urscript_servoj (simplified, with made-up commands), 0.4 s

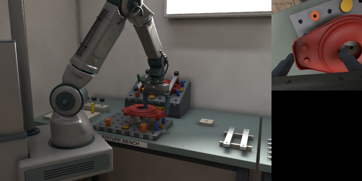R joints 27 27 47 120 -26 44 12, 470 95 108, -1 3 -100, -42 91 3, 106. Torso joints 500. Base. Camera -140 -925 455, 44 87 -22, 90 -45 0
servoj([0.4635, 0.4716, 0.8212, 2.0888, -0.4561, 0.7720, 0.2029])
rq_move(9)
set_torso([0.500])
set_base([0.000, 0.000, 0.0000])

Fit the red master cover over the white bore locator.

servoj([0.4300, 0.5038, 0.8686, 2.1186, -0.4991, 0.7511, 0.0976])
rq_move(32)
set_base([0.000, 0.000, 0.0001])
